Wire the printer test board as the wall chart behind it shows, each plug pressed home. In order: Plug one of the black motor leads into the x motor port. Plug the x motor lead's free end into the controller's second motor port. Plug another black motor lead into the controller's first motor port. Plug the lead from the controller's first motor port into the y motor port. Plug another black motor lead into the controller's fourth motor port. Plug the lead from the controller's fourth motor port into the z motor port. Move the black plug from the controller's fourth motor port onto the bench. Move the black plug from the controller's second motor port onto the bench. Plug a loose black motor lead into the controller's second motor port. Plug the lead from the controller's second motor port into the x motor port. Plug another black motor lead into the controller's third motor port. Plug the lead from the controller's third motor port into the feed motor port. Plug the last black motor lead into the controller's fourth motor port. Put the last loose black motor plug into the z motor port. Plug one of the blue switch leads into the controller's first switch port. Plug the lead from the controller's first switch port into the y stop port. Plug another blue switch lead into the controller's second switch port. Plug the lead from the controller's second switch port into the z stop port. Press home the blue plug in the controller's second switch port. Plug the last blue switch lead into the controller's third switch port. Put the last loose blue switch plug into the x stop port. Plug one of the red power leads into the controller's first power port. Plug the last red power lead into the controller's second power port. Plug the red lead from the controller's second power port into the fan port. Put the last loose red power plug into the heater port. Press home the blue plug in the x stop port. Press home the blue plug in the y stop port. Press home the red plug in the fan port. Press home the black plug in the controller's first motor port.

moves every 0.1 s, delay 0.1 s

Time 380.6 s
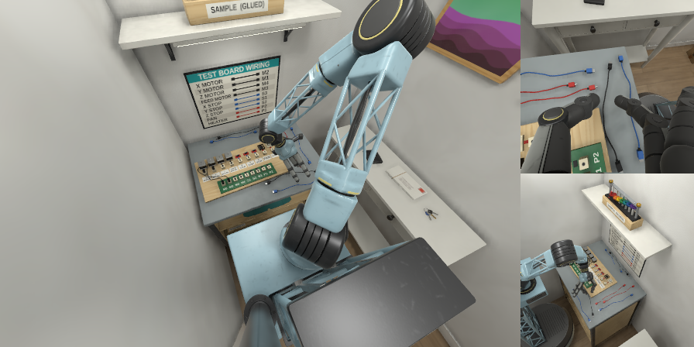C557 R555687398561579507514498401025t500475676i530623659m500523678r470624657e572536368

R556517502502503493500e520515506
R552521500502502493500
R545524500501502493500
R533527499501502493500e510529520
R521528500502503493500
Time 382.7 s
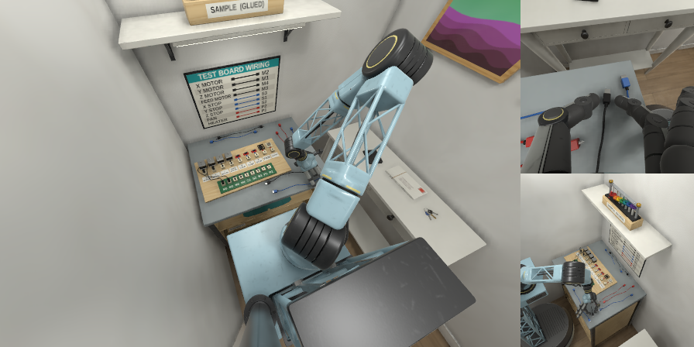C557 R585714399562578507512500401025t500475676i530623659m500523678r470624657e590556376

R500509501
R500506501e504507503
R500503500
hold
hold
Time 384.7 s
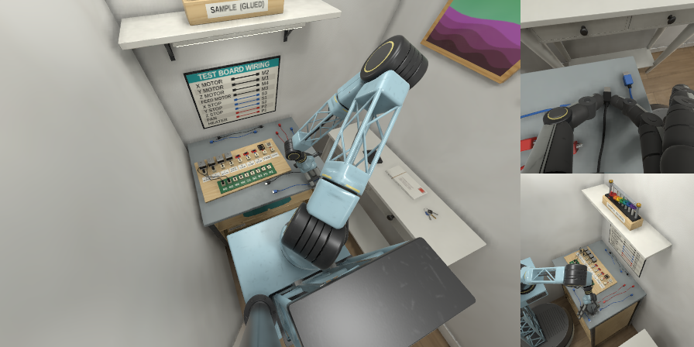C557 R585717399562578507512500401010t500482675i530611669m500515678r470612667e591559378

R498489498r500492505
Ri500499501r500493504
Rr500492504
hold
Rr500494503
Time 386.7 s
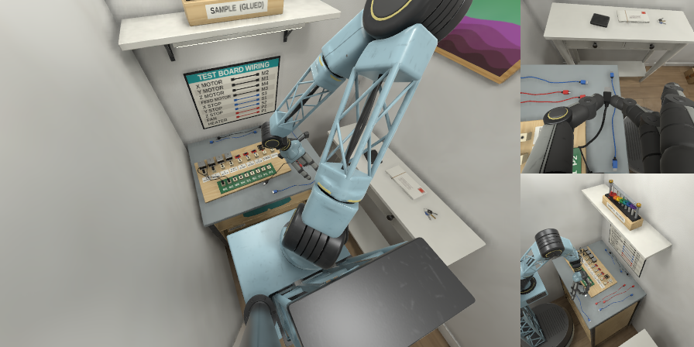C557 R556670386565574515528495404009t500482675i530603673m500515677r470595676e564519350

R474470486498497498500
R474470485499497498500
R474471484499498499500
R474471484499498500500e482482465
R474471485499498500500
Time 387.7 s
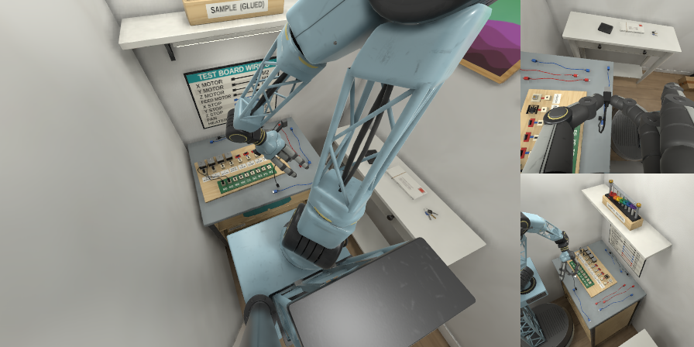C557 R530642371565573521538493408009t500482675i530603673m500515677r470595676e544502315

R472483485500498500500e486495474
R474488487500498501500
R481494490499498501500
R486497493
R493499497t500513495m500479490r500499501
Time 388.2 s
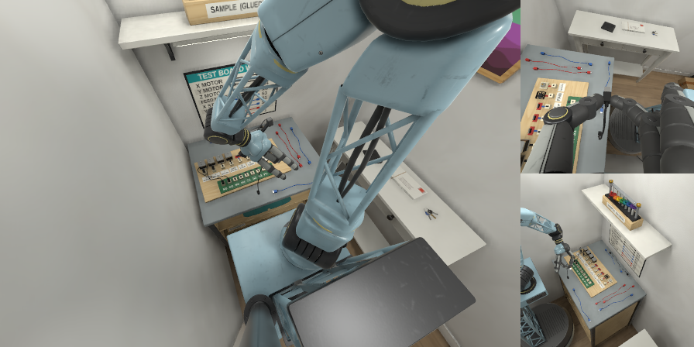C557 R517635364564573524542493409009t500482675i530603673m500515677r470595676e536499302

R498499500500500500500t500508497i500504497m500486494
R500500500t500505498m500490496r500498501
Rr500499500
hold
Rm500490496
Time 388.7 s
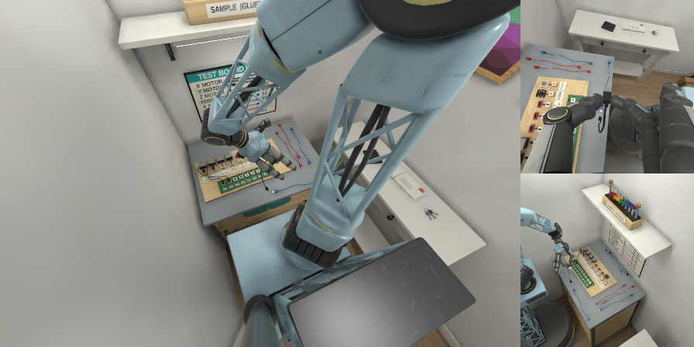C557 R516635364564573524542493409010t500482675i530601674m500515677r470593677e536499303

hold
hold
hold
hold
hold
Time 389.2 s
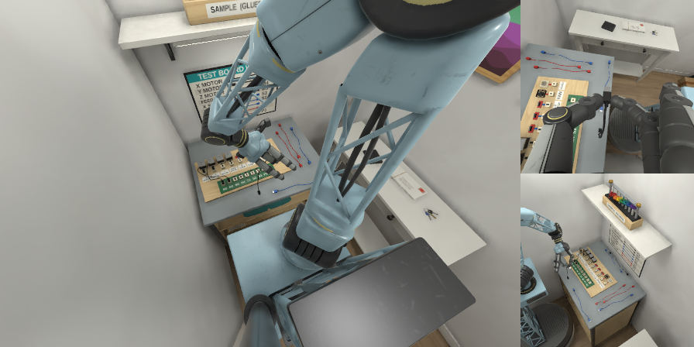C557 R516635364564573524542493409010t500482675i530601675m500515677r470594677e536499303

hold
hold
hold
hold
hold
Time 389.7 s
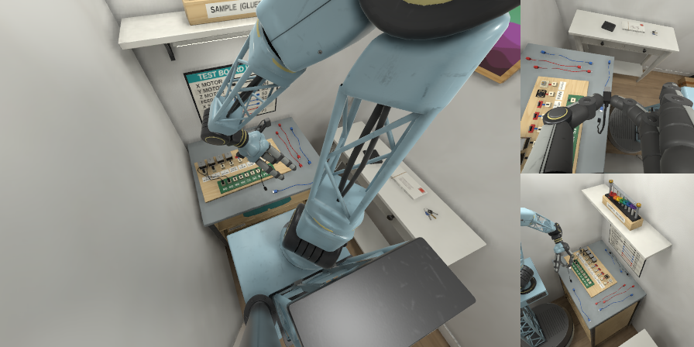C557 R516635364564573524542493409010t500482675i530601675m500515677r470594677e536499303

hold
hold
hold
hold
hold
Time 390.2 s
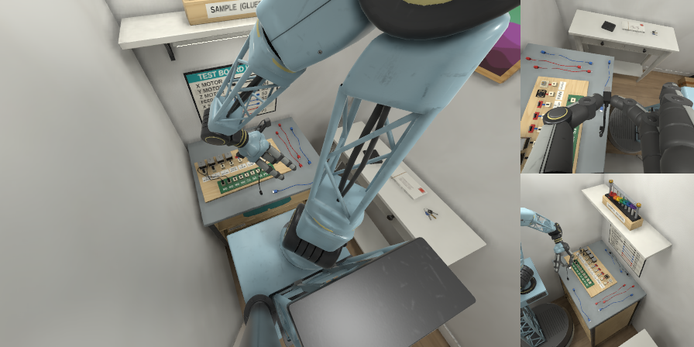C557 R516635364564573524542493409010t500482675i530601675m500515677r470594677e536499303

hold
hold
hold
hold
hold
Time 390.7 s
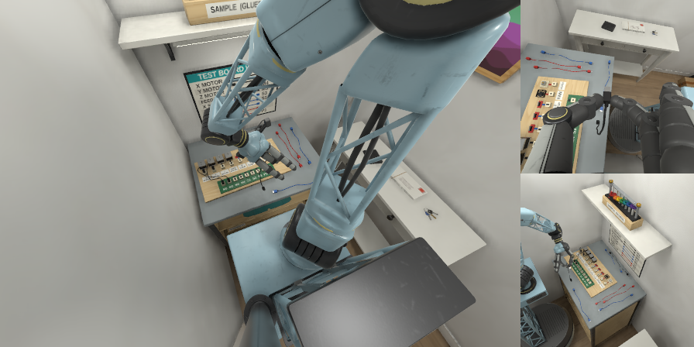C557 R516635364564573524542493409010t500482675i530601675m500515677r470594677e536499303

hold
hold
hold
hold
hold
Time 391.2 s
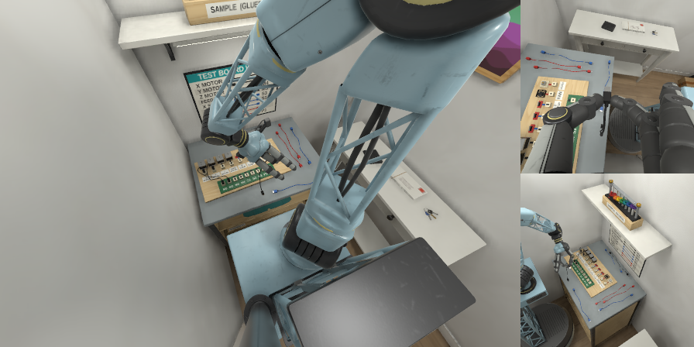C557 R516635364564573524542493409010t500482675i530601675m500515677r470594677e536499303

hold
hold
hold
hold
hold
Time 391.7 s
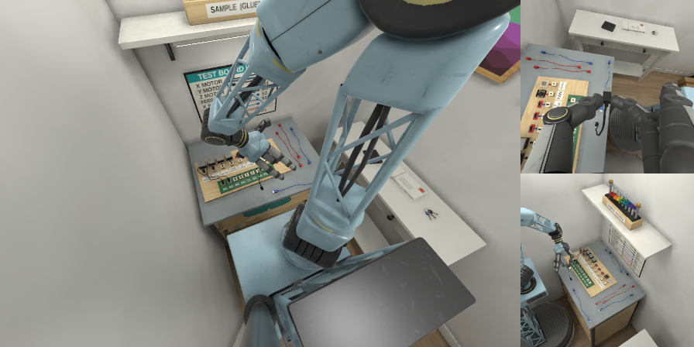C557 R516635364564573524542493409010t500482675i530601675m500515677r470594677e536499303

hold
hold
hold
hold
hold
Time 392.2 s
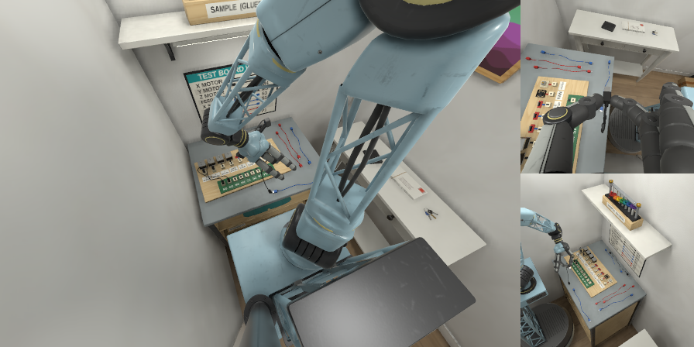C557 R516635364564573524542493409010t500482675i530601675m500515677r470594677e536499303

hold
hold
hold
hold
hold
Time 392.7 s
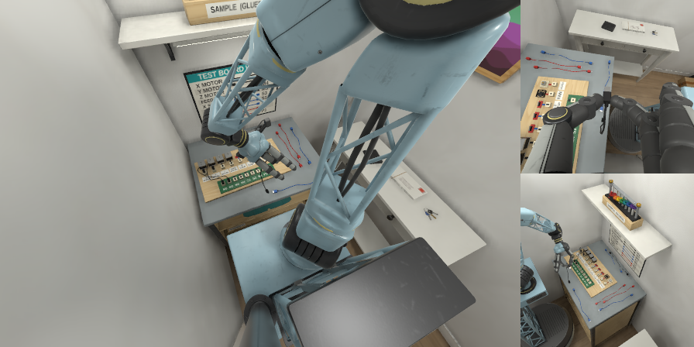C557 R516635364564573524542493409010t500482675i530601675m500515677r470594677e536499303

hold
hold
hold
hold
hold
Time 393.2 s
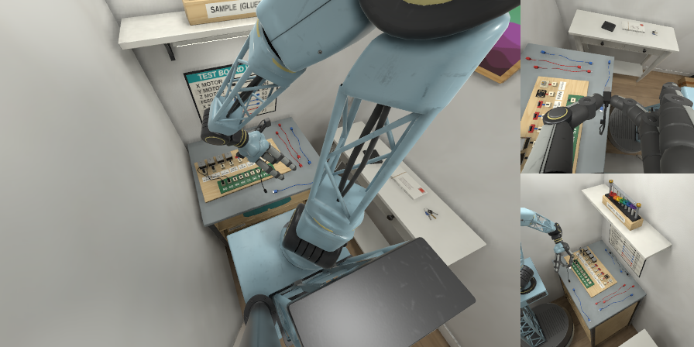C557 R516635364564573524542493409010t500482675i530601675m500515677r470594677e536499303

hold
hold
hold
hold
hold
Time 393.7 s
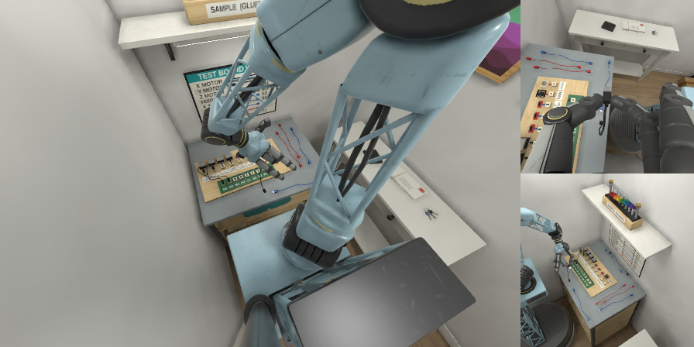C557 R516635364564573524542493409010t500482675i530601675m500515677r470594677e536499303

hold
hold
hold
hold
hold
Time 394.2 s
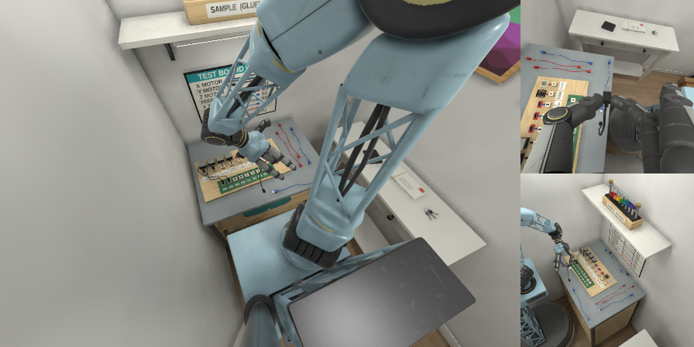C557 R516635364564573524542493409010t500482675i530601675m500515677r470594677e536499303

hold
hold
hold
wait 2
R498505500499501500500
R496512499498502501500
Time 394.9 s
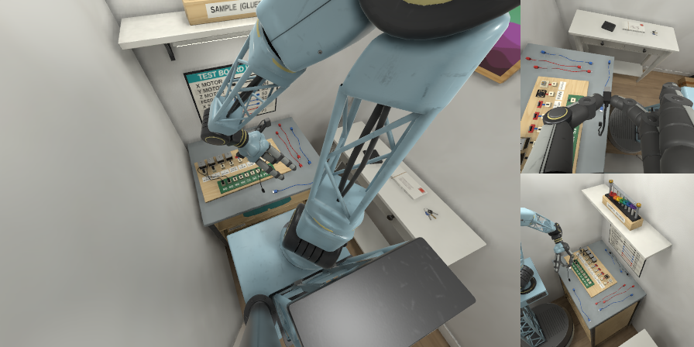C557 R516635364564573524542493409010t500482675i530601675m500515677r470593677e537500306

R496521501497503502500
R499526500496504502500
R504529501496502501500
R509529505497499500500
R513528508t500507498i500507496m500489496r500501500
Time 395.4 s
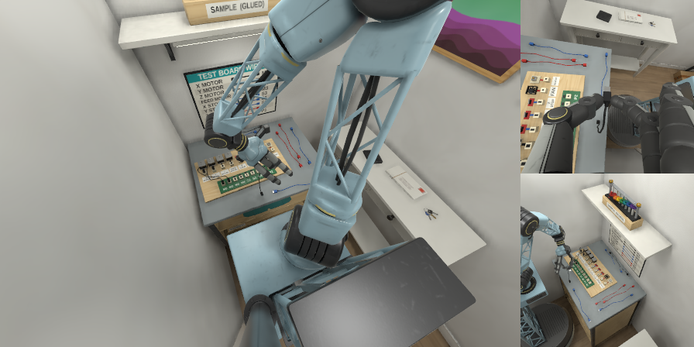C557 R516647364563575516538488408010t500482675i530601675m500515677r470594677e543507331

R516526511t500509497m500486494e508515534
R518524513t500510496m500484493
R520523514t500512495m500481491
R520522513501499500500t500513494m500479490
R520521514501498500500t500515494m500477489
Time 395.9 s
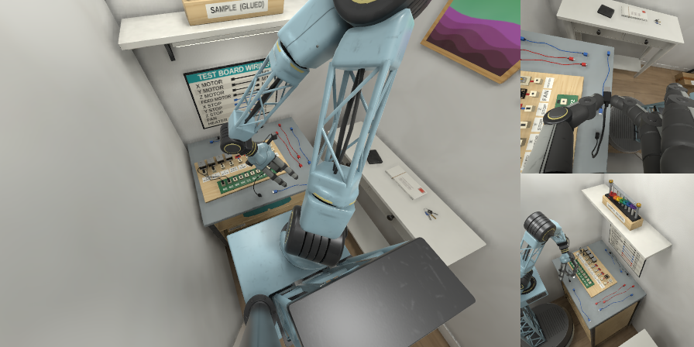C557 R525661370563576516539487409009t500482675i530607671m500515677r470595676e547515346

R518520516501497501500
R517520517501497501500e512514519
R516520518502497500500
R515521519502496500500
R515521519501496501500
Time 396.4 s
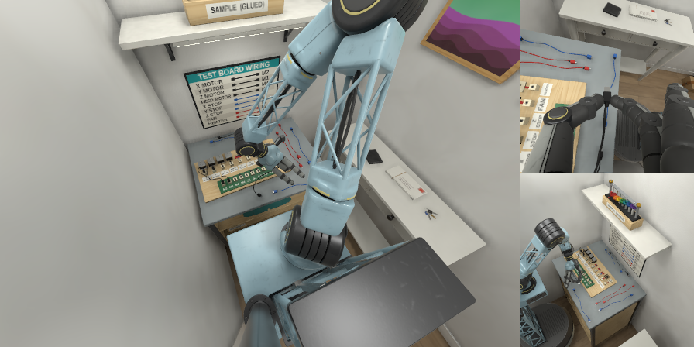C557 R533670378562576520542488410009t500483675i530607671m500515677r470595676e551521355

R515520518501496501500
R515520520502496501500
R514520521502496501500e513517518
R513519522502496501500
R513519522502495501500
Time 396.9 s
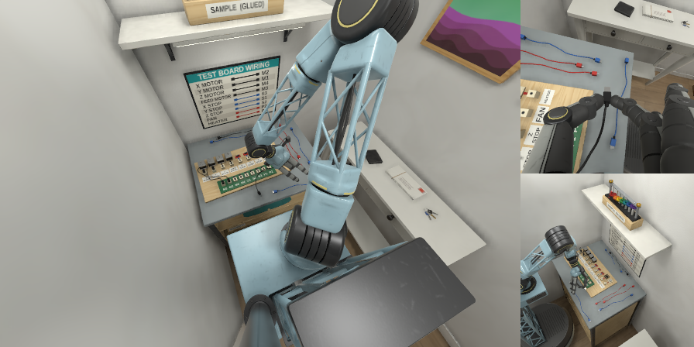C557 R540682388560576525548490413009t500483675i530607671m500515677r470595676e557529364

R510518523502494502500
R508517524502493502500
R508516527502493503500e516514509
R507515529502493503500
R506513527501494503500
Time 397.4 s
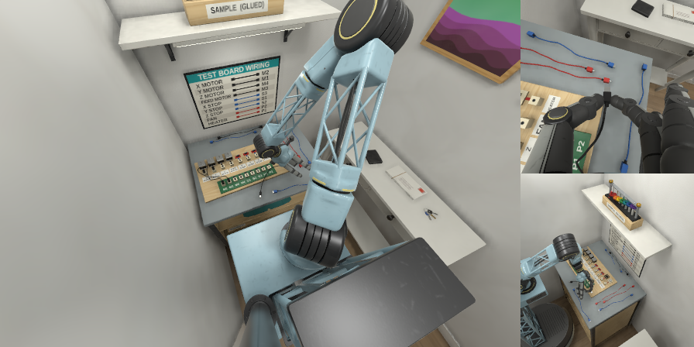C557 R546691401555577533557494418009t500483675i530607671m500515677r470595676e563537371

R505511523501494502500
R503508517502496502500
R502505511501497501500e508506502
R501502505501498501500t500512495m500479490
Rt500507497m500486494r500499500
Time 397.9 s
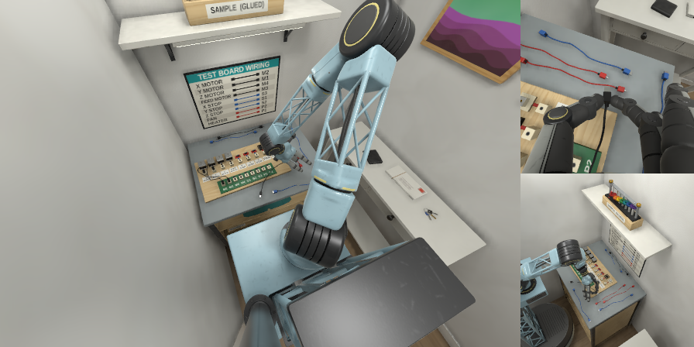C557 R548697411549578538563497423009t500483675i530607671m500515677r470595676e568541374

Rt500505498m500490496
hold
R499499501
R495497502499500501500r500501500
R489494504497500503500
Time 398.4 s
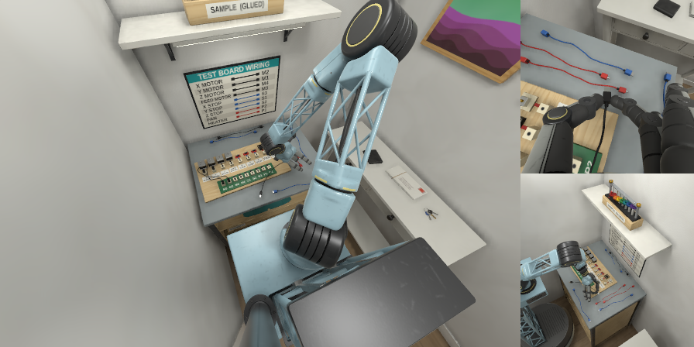C557 R547696412548579538564498423010t500482675i530607671m500515677r470594677e569541373

R481490506495500506500
R474488507494500508500t500507498m500489496
R469489507493500509500e502491490
R467491507493499509500t500508497m500486494
R468494506493498508500t500510496m500484493
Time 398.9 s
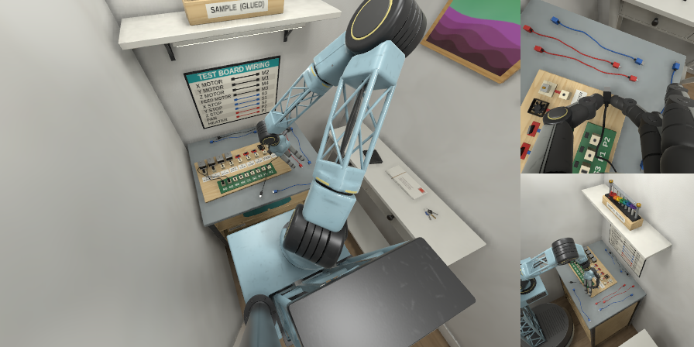C557 R533691415538588530565498424010t500482675i530607671m500515677r470595677e568536368

R467496505494497507500t500512495m500481491e501503503
R465498505494496506500t500511496m500483493
R465499505494496506500t500508497m500487495r500499500
R465500502494496507500t500507497m500488495
R467501498495496507500t500505498m500490496e503509508
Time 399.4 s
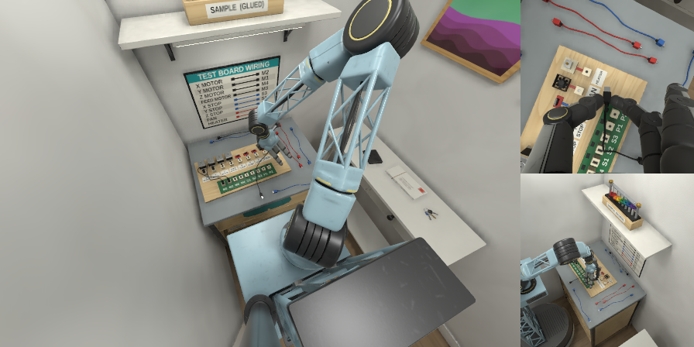C557 R515691417526594522569497428009t500482675i530607671m500515677r470593677e567538371

R470501494494496507500t500506498m500489496r500501500
R472500492493498508500t500508497m500486494
R471500489492499509500t500507498m500489496
R471501486491500510500t500509497m500486495e512515508
R471501485491501510500t500510496m500484493
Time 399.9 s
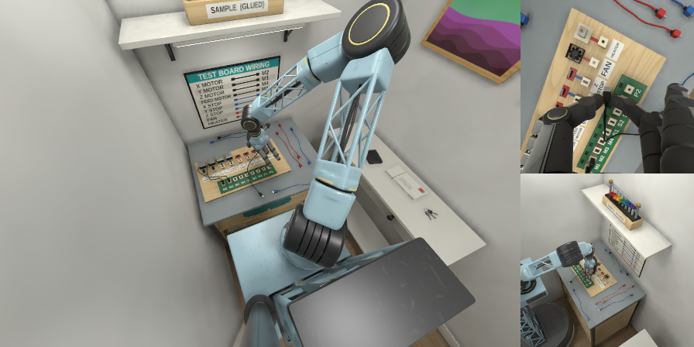C557 R499691412512599510572498431010t500482675i530607671m500515677r470595677e570543375

R472501484491502510500t500512495m500481491
R473501485490502510500t500513494m500479490e516520510
R477502486490501510500t500515494m500477489
R482501489491502510500
R485500489492504510500
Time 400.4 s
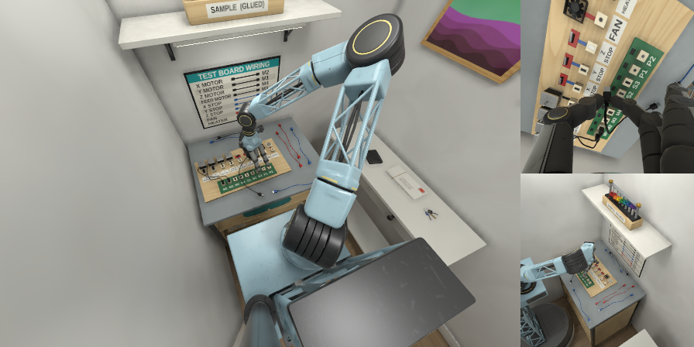C557 R487692405497600495570499429009t500482675i530607671m500514677r470595677e575551379

R488501487492505510500
R492501486492506510500
R494502485492506510500
R494501485493506510500
R494501486493506510500
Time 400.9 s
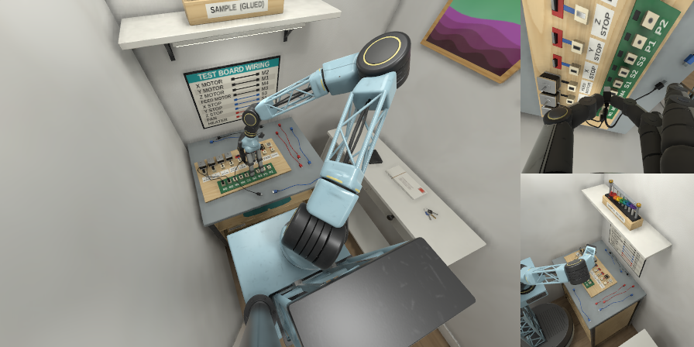C557 R481692397478596482562500422009t500483675i530607671m500514677r470595677e589561381

R495501486492506510500e530527499
R494502486492506510500
R493502486493505510500
R494502490495503507500t500513495m500479490
Rm500478490
